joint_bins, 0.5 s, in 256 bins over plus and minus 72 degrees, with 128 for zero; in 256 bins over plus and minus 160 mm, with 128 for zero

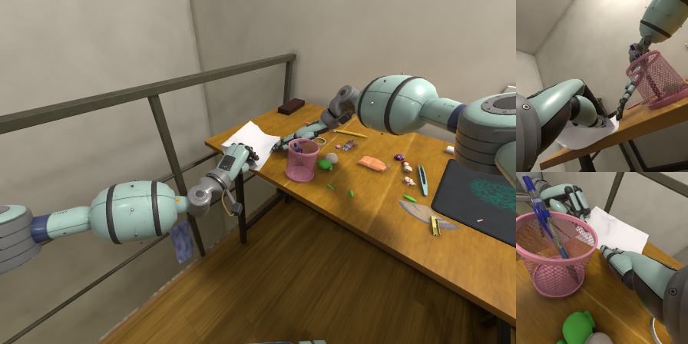R joints 98 26 -116 50 -36 63 129, 669 -172 737, -20 4 -98, 46 89 -6, 30, tips 55 104 74, 27 143 97, 5 154 100, -18 145 97. L joints 69 35 -92 104 -41 -42 115, 634 -17 771, 70 -50 -51, -46 23 -86, 0, tips 9 -41 125, 17 -49 125, 6 -44 65, -10 -42 57. Torso joints 166. Camera 130 -4 1124, 78 -3 -62, -4 -100 0

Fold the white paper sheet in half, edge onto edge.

128 128 128 128 128 128 128 40 128 128 128 128 128 128 128 127 129 128 128 130 125 127 128 126 125 128 128 0 128 128 128 128 128 128 128 128 128 128 128 128 128
